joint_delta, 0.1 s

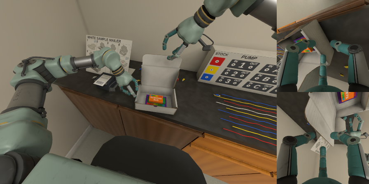R joints 111 27 -80 87 -105 93 89, 566 -32 304, 31 44 -84, -64 75 16, 45, tips 0 -31 146, 26 15 146, -26 15 146. L joints 91 47 -88 109 -101 82 130, 477 134 78, 3 -43 -90, -5 90 -43, 44, tips 0 30 147, 26 -14 146, -27 -15 146. Torso joints 405. Base. Head 13 46. Camera 103 19 486, 68 15 -72, 22 -98 0

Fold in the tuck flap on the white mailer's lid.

R469498491495505495498492t500502500i497498499m503498499 L497496495500492498506502i502499502m500500501 B500500500
